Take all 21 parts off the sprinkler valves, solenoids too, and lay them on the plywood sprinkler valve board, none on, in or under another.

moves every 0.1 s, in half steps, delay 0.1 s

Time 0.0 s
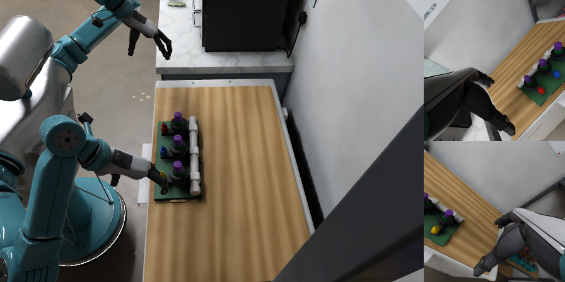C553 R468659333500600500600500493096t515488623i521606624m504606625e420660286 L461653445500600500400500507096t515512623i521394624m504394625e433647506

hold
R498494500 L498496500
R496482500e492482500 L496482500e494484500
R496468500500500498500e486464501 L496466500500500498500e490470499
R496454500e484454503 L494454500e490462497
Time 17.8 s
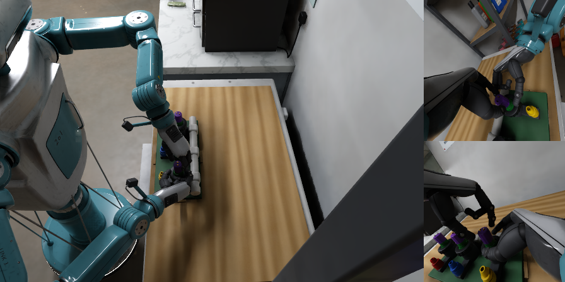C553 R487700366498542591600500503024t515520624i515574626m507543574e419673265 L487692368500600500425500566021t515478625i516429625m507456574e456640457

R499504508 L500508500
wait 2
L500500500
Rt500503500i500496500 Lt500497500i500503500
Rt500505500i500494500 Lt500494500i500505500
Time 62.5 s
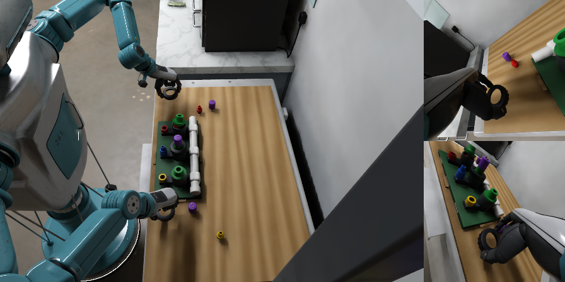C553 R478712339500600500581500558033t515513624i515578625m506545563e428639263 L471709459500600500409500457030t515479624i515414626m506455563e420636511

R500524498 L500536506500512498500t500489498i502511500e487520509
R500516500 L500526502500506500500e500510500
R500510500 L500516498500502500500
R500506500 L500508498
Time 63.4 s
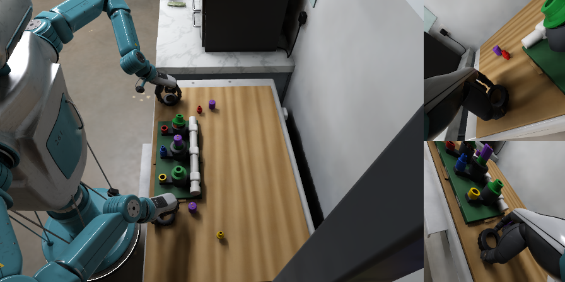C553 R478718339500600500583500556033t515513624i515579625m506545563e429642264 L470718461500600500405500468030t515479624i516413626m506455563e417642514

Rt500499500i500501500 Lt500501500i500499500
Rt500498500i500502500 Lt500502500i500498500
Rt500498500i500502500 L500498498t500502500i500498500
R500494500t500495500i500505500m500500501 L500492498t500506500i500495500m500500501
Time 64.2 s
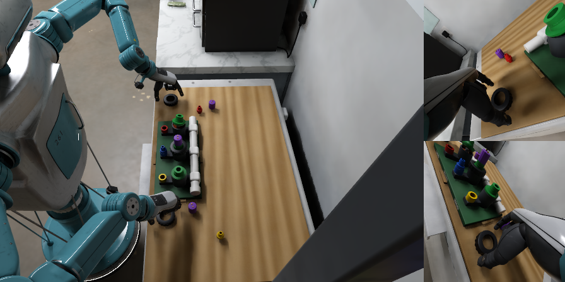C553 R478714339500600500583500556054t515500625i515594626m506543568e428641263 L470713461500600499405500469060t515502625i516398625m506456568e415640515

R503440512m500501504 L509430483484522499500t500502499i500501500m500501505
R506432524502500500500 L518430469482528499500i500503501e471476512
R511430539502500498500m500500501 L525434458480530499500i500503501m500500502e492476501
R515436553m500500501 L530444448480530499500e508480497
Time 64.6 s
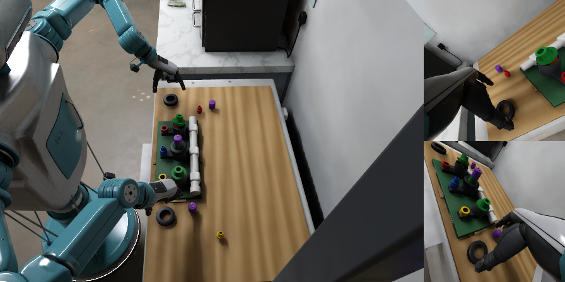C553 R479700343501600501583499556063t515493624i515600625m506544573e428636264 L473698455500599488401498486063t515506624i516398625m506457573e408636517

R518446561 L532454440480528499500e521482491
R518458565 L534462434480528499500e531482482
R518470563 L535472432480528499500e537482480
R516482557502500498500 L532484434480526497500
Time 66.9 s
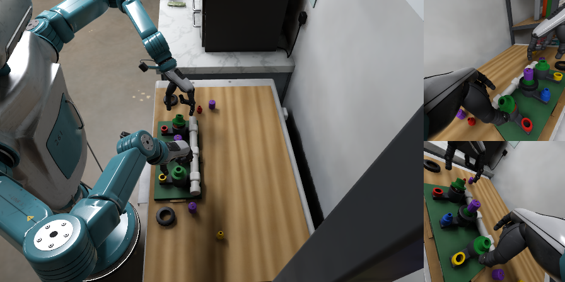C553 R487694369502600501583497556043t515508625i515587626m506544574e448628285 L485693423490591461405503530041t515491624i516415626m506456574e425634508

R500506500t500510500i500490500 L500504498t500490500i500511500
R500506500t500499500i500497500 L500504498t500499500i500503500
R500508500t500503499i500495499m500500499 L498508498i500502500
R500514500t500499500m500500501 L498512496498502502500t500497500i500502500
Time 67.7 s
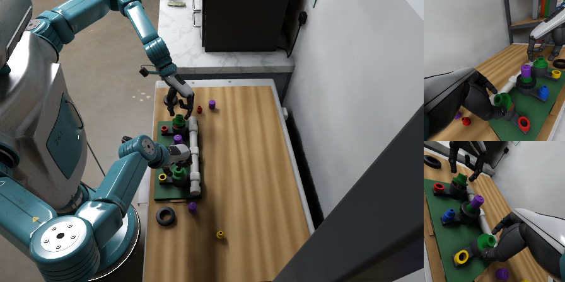C553 R487699368502600501583498556024t515519624i515573626m506544575e449631285 L485698422489591459405503531022t516480624i516429625m506457574e427637507

R500506500t500501500i500498500m499500500 L498504498500502500500
Ri500501500m500500501
hold
Rt500499500
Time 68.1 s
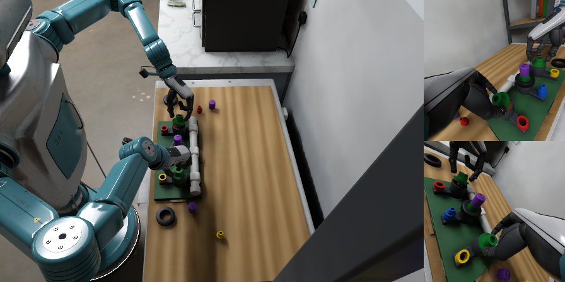C553 R487700368502600501583497556020t515522624i516571625m506543574e450632285 L484698421489591459405503532021t516479624i515428625m506457575e427637507

Rt500503500i500497500 Lt499497500i500503500
Rt500505500i500495500 Lt499495500i500505500
Rt500505500i500495500 Li500505500
Rt500504500i500495500 Lt500495500i500505500
Rt500504500i500495500 Lt500496500i500505500
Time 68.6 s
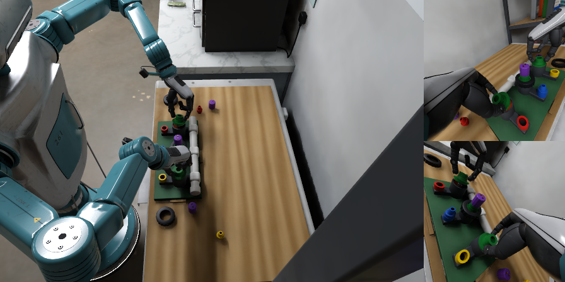C553 R487700369502600501583497556014t515526624i516567626m506544574e450632285 L484698421489591459405503532015t515474624i515432625m506457575e427637507

Rt500499500i500499500 Lt500496500i500505500
Rt500503499i500496499m500500499 Lt500499500i500502500
R500500500t500508498i501492497m500500497 Lt501495499i501505499m500500499
Rt501511497i501490497 Lt501491497i502509497m500500497
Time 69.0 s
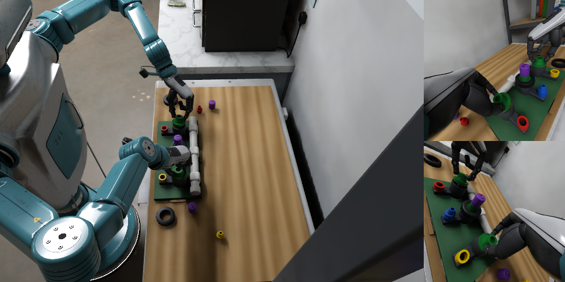C553 R487700368502600501583497556013t515526624i515565626m506544574e450632285 L484698421489591459405503532012t515472625i515435626m506457575e427637507

Rm500500497 Lt501490497i502511497
R500498500t501510498m500500497 Li501510497m500500497
R500492500i501491498m500500497 L500492500t501489497i501511497m500500497
R500482500m500500497 L500482500m500500497
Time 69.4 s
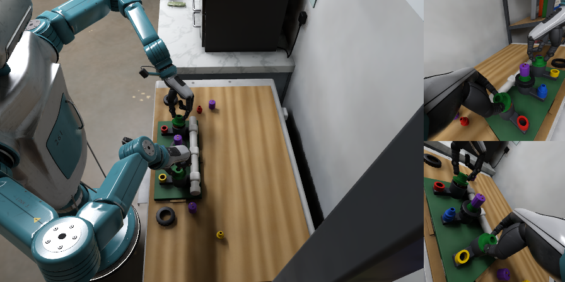C553 R487700369502600501583497556011t515528624i515564625m507544570e450632285 L484698421488591459405502532010t515471624i516436625m506456571e427637507

R500466500m500500497 L502468500502500500500m500500497e500476496
R504454498 L508460503506502498500
R527456490m500500497 L531466512512504495500m500500497
R555468482e494478498 L557482522518504493500
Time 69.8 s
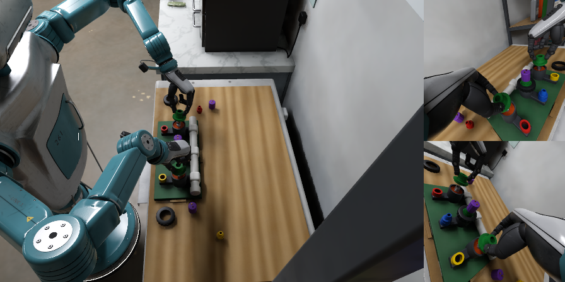C553 R488692368502600501583497556011t515528624i515564625m507544567e448629285 L486691422489592462406503533010t515471624i516436625m506456568e427633507

R578494473m500500497 L572506529523506491500m500500497
R588520470 L578526533525508490500
R584540471 L572542531525508490500m500499498
R574550475t500509498m500501499 L560550526523506489500e534510468
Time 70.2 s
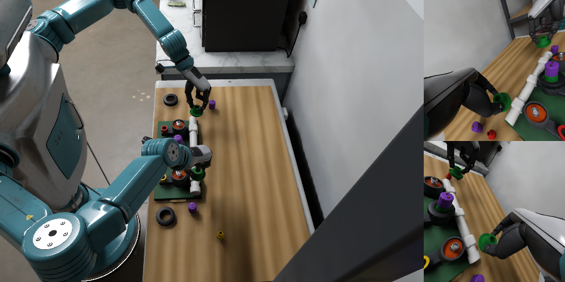C553 R504693362502600501583498556011t515528624i515564625m507544563e448628285 L502694428494597478408503538010t515471624i516436625m506456564e433631501

R557558480 L547556519521506491500e530510470
R541560485 L535556514519504491500
R527558490 L522554507516504493500
R516552495 L512548505512504495500
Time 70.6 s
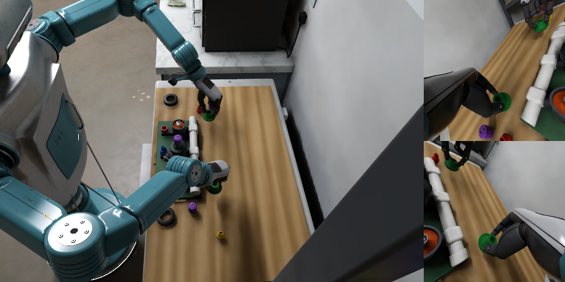C553 R515705358502600501583498556011t515528624i515564625m507545563e452635288 L511706433500600493410503543010t515471624i516436625m506455564e439634494

R508542499 L504538502508502495500
R502534500 L502530500506500496500
R500524500 L500522498
R500516498 L500514500
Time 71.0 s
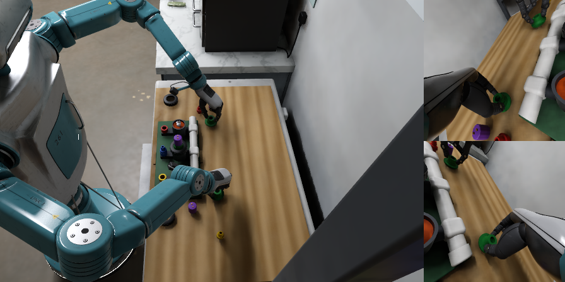C553 R517714358502600501583498556011t515528624i515564625m507545563e453640290 L512714433502600499410502544010t515471624i516436625m506455564e442638492

R500506500
L498506502
L500506500
hold
Rt500507498i501493498 Lt501492498i501508498m500500499
Rt500502499i500498499 Lt500497499i500503499
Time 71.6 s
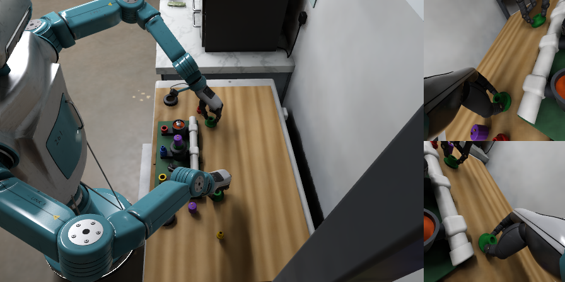C553 R517715358502600501583497556012t515527624i515564625m507545563e453641290 L512715433503600499410503544011t515471624i515436625m506455563e442639491

R500500500t500499500i500501500 L498502502t500501500i500499500m500500501
Rt500499500i500501500 Lt500501500i500498500m500500501
Rt500498500i500502500 Lt500502500i500498500
R500490500t500498500i500502500 L500492500t500502500i500498500
R500478500t500495500i500506500m500500502 L500480500t500506500i500494500m500500501
R500460500i500506500m500499506 L500460498i500494500m500501505e494474504
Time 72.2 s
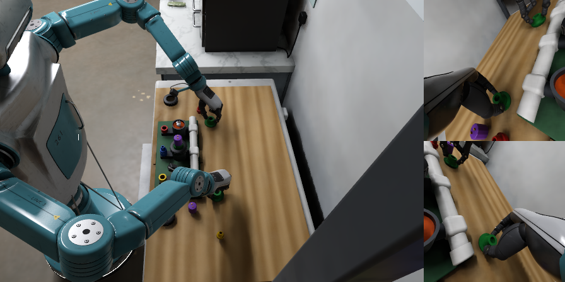C553 R517714357502600501583498556016t515525624i515567625m507545563e453641290 L512714433502600499410502544014t515473624i515433625m506455564e442639492

R496446502m500498507 L496444498i500496500m500501507e492468505
R480432507m499499507e489458489 L481430489m500501507e485460511
R459426513m499500505e485452485 L461426479m500500505e479456513
R436432522m500501504 L442432468m500500503e477460517
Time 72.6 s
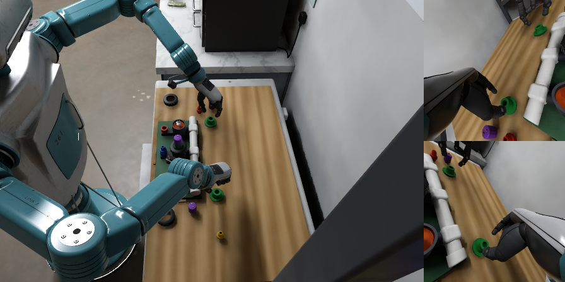C553 R515703358502600501583497556022t515521624i515573625m507543570e452635288 L511703432502600499410502544021t515478624i515427625m506457571e440632493

R422446529m500500502 L427446459e479468515
R420466529m500500502 L425466459500500500500m500500501e481474511
R422482527502500500500m500500501 L428482461e490482505
R432500524 L438500466e498494500
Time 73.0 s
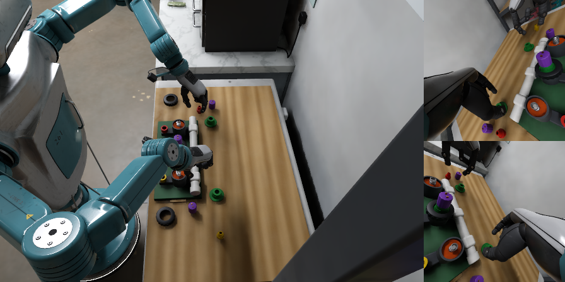C553 R500691364503600501583497556022t515521624i515573625m506543574e448627285 L496691425503600499410503544022t515478624i515427625m507457574e436625496

R447510521 L450510471e502502500
R463522514 L465522482e506510498
R480528507 L481528489e508512499
R492526503 L492526495
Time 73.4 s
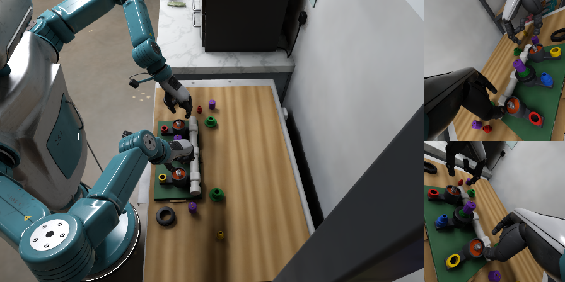C553 R488693368503600502583496555022t515521624i515573625m506543574e448628284 L485693419503600499410503544022t515479624i515427625m507457574e436625496

R498518500 L498518498
R500508500 L500508500
hold
hold
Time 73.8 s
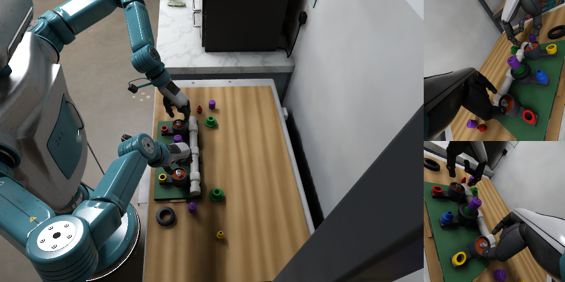C553 R487697369503600502583497556022t515521624i515573625m506543574e449630285 L484697418503600499410503544022t515479624i515427625m507457574e437627496

hold
R500504500t500505500i500495500 L500504500t500496501i500506500
R500506500t500510500i500490500 L500506500t500491501i500510500
R500508500t501503500i501497500 L500508500t500496499i500504499
R500508500i500499500 L500508500t500499500i500502500
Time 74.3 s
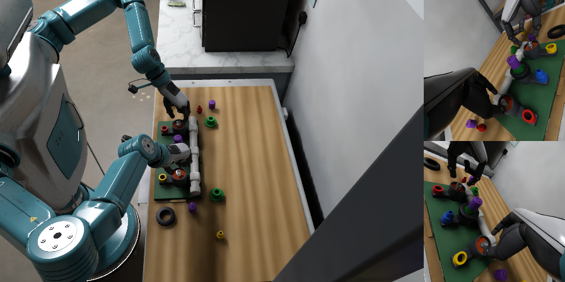C553 R487698369503600502583497556016t515525624i515569625m506543574e449630285 L484698418503600499410503544016t515475625i515432626m507457574e437628496

R500510500t500503500i500496500 L500510500t500499500i500501500
R500512500t500503500i500496500 L500512500t500495499i500506499
R500516500t500504500i500496500 L500516500t500498500i500502500
R500518500i500497499 L500518500t500499500i500501500
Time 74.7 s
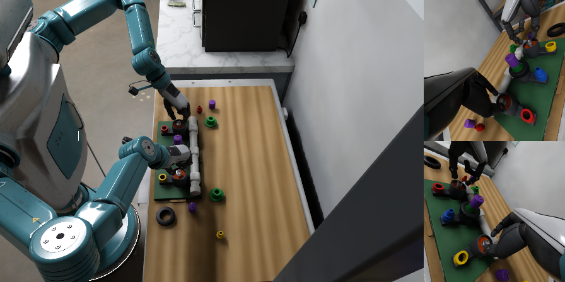C553 R487700369503600502583497556010t515528624i515564625m506543574e449632285 L484700418503600499410503544010t515472624i515436625m507457574e437629496

R500514500t501506498i501493498m500500498 L500516500498502500500t501495499i501504499m500500499
R500510500t500499500i500499500m499500500 L500510500t500501500i499500500m500500501
Rt500503499i500497499m500500499 L500504500t500496499i500504499m500500499
Rt500507498i501493498m500500497 Lt499501501i499498501m500500501
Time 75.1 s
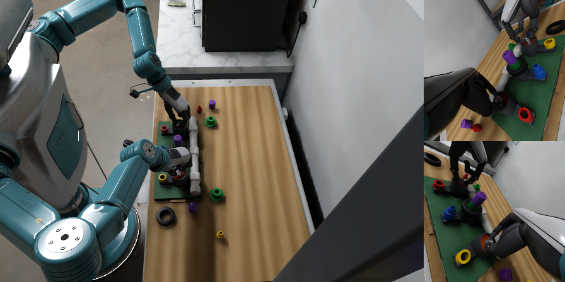C553 R487703369503600502583497556005t516532623i516560624m506543573e450634285 L484703418503600498411503545006t516468624i516439625m507457574e438631496

Rt501511497i502490497 Lt500498500i500502500m499500500
Rm500500497 Lt501493498i501506498m500500498
Rt501508498i501493498m500500497 Lt500498500i500502500m500499500
Rt500506499i500494499m500500497 Lt500501500i500499500m500500501
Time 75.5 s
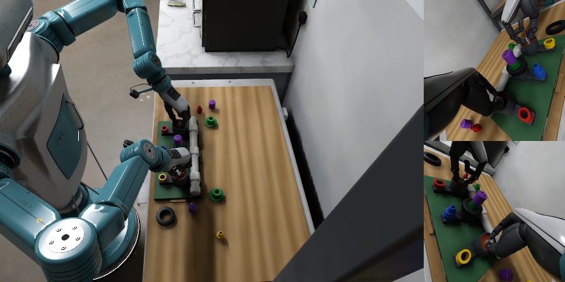C553 R487703369503600502583497556002t516533623i517558624m506544570e450634285 L484703418503600498411503545004t515467624i516440625m506457573e438631496

Rt501505499i500496499m500500497 Lt500498500i500502500m499500500
Rt500504499m500500497 Lt500497499i500504499m500500497
Rt500503499i500497498m500500497 L500498500t500496499
R500492500i500497499 L500490500t500496499m500500497
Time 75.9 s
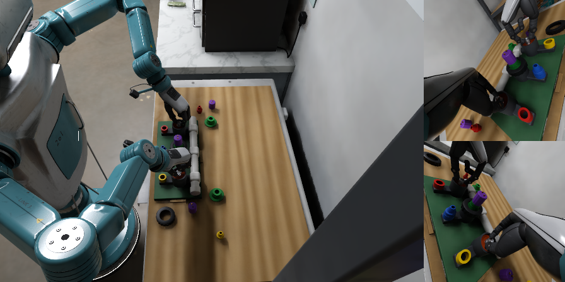C553 R487703369503600502583497556003t515533623i516558625m506544567e450634285 L484703418503600498411503545004t515467624i516440625m506456573e438631496

R500480500t501504499m500501498 L500480500m500500497
R500464498m500501500 L500464502m500500497
R501454490 L501454510m500500497e486466507
R506458464t500503500 L505460538
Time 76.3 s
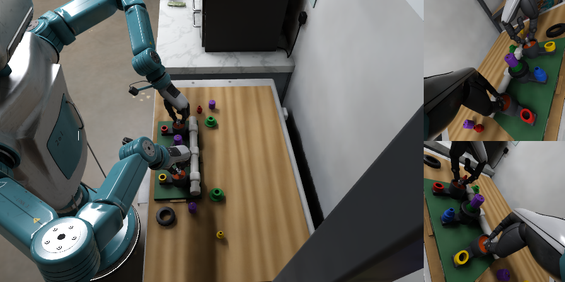C553 R487699368503600502583497556003t516533623i516559625m506544564e449631285 L484699418503600498411503545003t515467624i516441625m506456569e437629496

R510472435 L507474569
R516498413m500500501 L510498591500498500500
R518518403e444514436 L513516599
R518536405 L512534595e447524543
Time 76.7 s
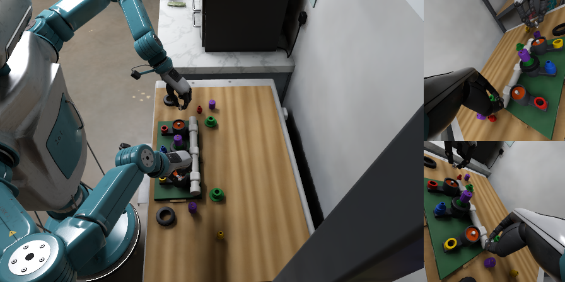C553 R489693356503600502583496556004t515533624i516559625m506545565e440629275 L486693431503600498410504544003t515467624i516441625m506456567e427627505

R516544415 L510544587e458522531
R511552431 L509552573502500500500e470530522
R510556447 L506558557e477538519
R508556464 L505556538e487536511
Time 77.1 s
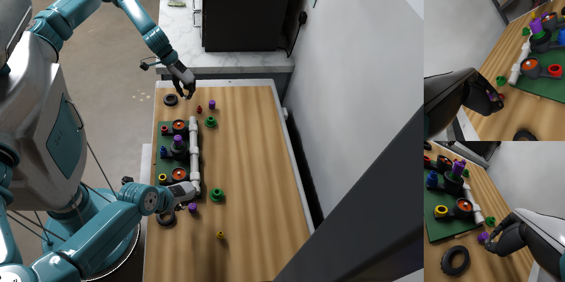C553 R492702338503600502583496556004t515533624i516559625m506545565e430635265 L488702450503600498410504544003t515466624i516441625m506456567e418633512

R503550478 L503550522e498526504
R501546488 L501546510e502520502
R502536494 L502536504e506514498
R500524498 L500524500
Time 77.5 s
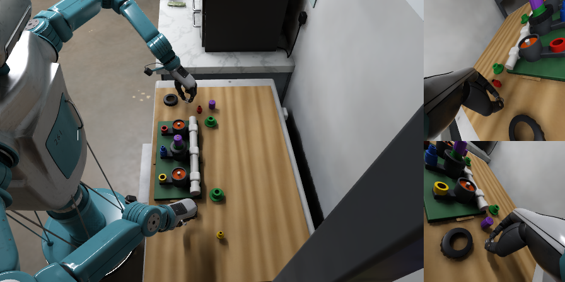C553 R493713332503600502583497556004t515533624i516559625m506545565e430639264 L489713456503600498410503544003t515466624i516441625m506456567e417639514

R500514500 L500516500
R500506502 L500508500
hold
R500502500 L500500500
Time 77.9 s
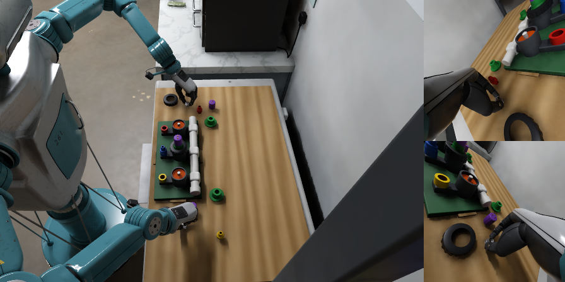C553 R493717332503600502583497555004t515533624i516559625m506545565e430640265 L489717456503600499410503544003t515466624i516441625m506456567e418640513

hold
Ri500497499 Lt500497499
R500500500t500501500i500499500 L500498500t500499500i500501500
R500498500t500499500i500501500 Lt500501500i500499500
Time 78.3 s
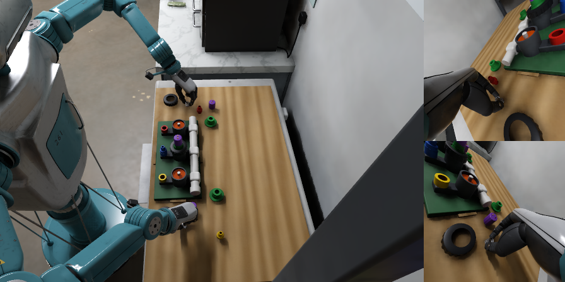C553 R493717332503600502583497556004t515533624i516559625m506545565e430640265 L489717456503600499410503544003t515466624i516441625m506456567e418640513

Rt500498500i500501500 Lt500502500i500499500
R500498500t500498500i500502500 L500498500t500502500i500498500
R500490500t500497500i500503500 L500490500t500502500i500497500
R500480500m500500501 L500480500m500500501
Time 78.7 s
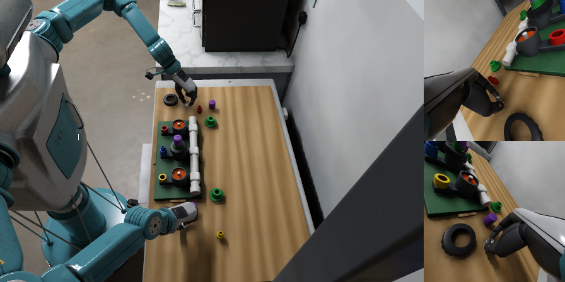C553 R493717332503600502583497556006t515531624i516560625m506545566e430640265 L489717456503600499410503544006t515468624i516439625m506456567e418640513

R500466502i499503500m500500502 L500466498t500502500i499497500m500501503
R500454504m500501504 L498454494m500502504
R497442518i499502500m500499506 L497442482m500501504
R492434536500500498500 L494434464498500498500
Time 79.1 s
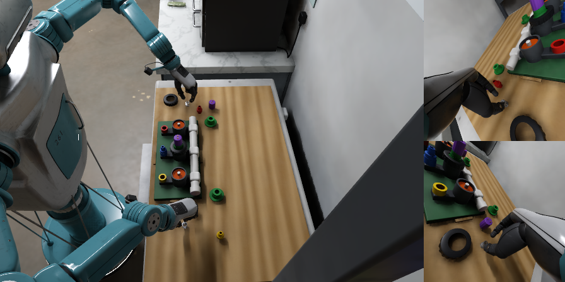C553 R493710332503600502583497555010t515529624i515564625m507545568e429638264 L489710455503600499410503544009t515470624i515436625m506457570e416638514

R488436559m500499504 L492434439m500500502e521468483
R487444575 L491442421m500499502e536462476
R486456583 L490458413
R484472583502500500500e545474547 L490472415500500500500
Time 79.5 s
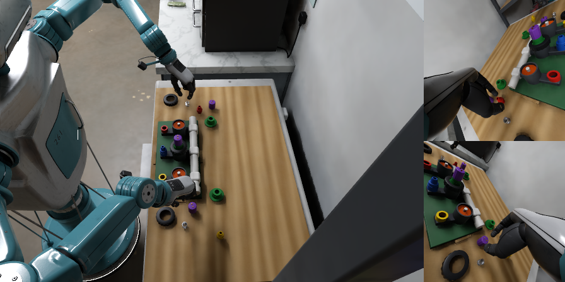C553 R491696344504600502583496555010t515529624i515565625m507543573e433632268 L487696443504600498410505544009t515471624i515435625m506458573e420631511

R485482579502500498500 L489482419m500499501
R485494571 L489494427498500498500
R488506561 L492508437
R493516550502500498500 L495516450
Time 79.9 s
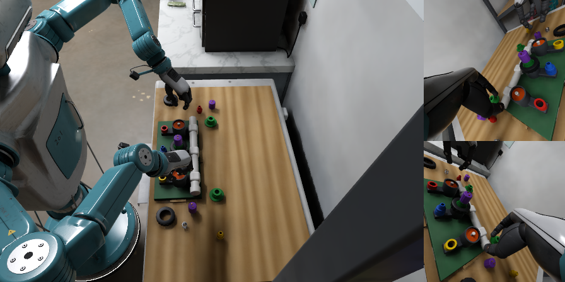C553 R488692361504600503583495555010t515529624i515565625m507544573e443628278 L485692426505600498410505544010t515471624i515435625m507457574e430628503

R494524532 L496522468
R497526516 L497524484
R498522506 L498522494
R500514502 L500516498
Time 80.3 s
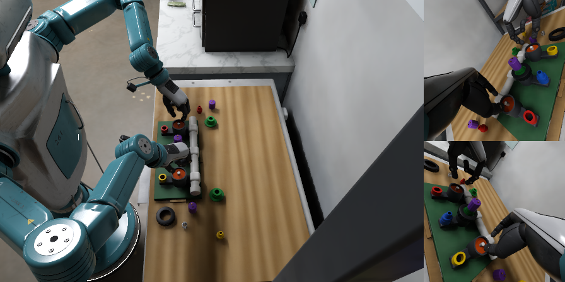C553 R487697368505600503583494555010t515529624i515565625m507544574e448631284 L484696418505600497410506544010t515471624i515435625m507456574e436631498

R500508500 L500508500
hold
hold
hold
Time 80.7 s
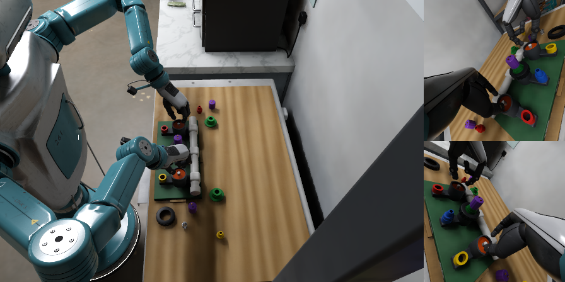C553 R487699369505600503583494555010t515529624i515565625m507544574e449632284 L484699418505600497410506544010t515471624i515435625m507456574e436632497

R500504498t500504500i500497500 L500506500t500497500i500504500
R500510498 L500512500t501498500i501503500
R500514500i500497500 L500514500t500500501i500501500
R500514500t500502500i500498500 L500514500t501500500i500501500e502504500
R500516500t501506498i501494498m500500498 L500514500t501495499i501506499m500500499e502504500
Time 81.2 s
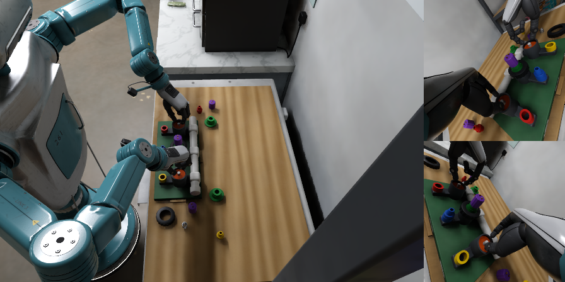C553 R487700368505600504583494555006t515532624i515563625m507544574e449633284 L484701418505600497410506544007t515469624i516438625m507456574e437633497

R500516500t500501500i500500501m500500501 L502516500t500499500i500501500m499500500e502504500
R500512500t500504499i500497499m499500500 L500514500t500495499i500504499m500500499
R500508500t500507498i501493498m500500497 L500508500t499501501i499498501m500500501
R500506500t500497501i500501501m500500501 L500504500t500498500i500502500m500501500
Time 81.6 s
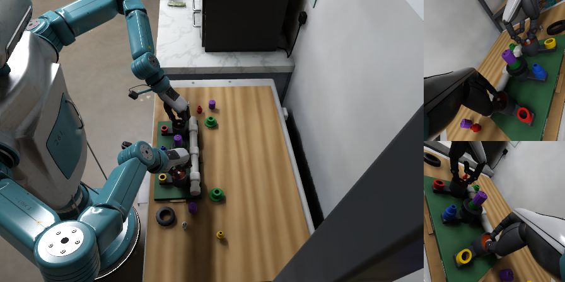C553 R487703369505600504583494555001t516535624i516560625m506543574e449635284 L484704418505600497410506544003t515467624i516441625m506456574e437634497

Rt499495501 Lt500502501i500498501m500500501
Rt499495501i499504501m500500502
Rm500500501
Rt500501501i500498501 Lt500498500i500503500
Rt500504501i500497501 Lt500496500i500505500
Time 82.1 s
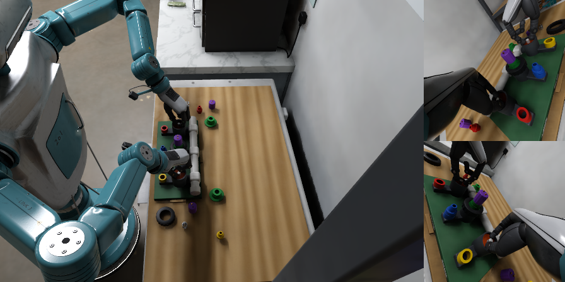C553 R487704369505600504583494555003t515533624i516559625m507543574e449635284 L484704418505600497410506544003t515466624i516440626m506456574e437635497

Ri500495500 L500498500t500495500i501506500
R500494500t500507499i501494499 L500492500t500499499i500502499
R500484500t500508499i500498499 L500482500t500496498i501506497m500500499
R500468500t501506498i501494498m500500499 L500466500t500492497i501508496m500500497
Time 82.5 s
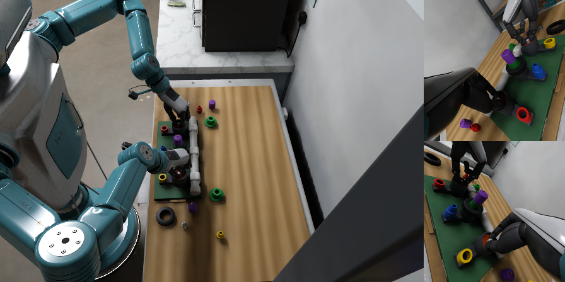C553 R487703369505600503583494555000t515535625i516557626m507543574e449635284 L484703418505600497410506544000t515465625i516443626m506456574e437634497

R502458496500502500500t501509497i502490497m500500497 L502454506t501492498i501507498
R515456481500510500500i502488496e487468489 L512456531500496500500m500500497
R530464464500518500500t501509497m500500497 L522466560500490500500m500500497
R546480445500524500500t501508497i501491497m500500497 L529486582500488500500m500500497
